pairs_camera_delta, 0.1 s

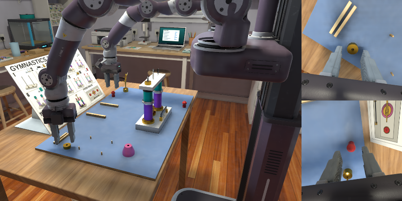R -207 -83 1172, 0 92 40, -94 -13 31, 42. L -297 130 753, 0 92 40, 99 -5 12, 40. Base. Camera 471, 0 -92 -40

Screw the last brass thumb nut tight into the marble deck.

R: position x=+0 y=+0 z=+0 | L: position x=+0 y=+7 z=+3 rotation rx=+0.0 ry=-0.1 rz=+0.2 | base forward=+0 left=+0 turn_left=+0.0
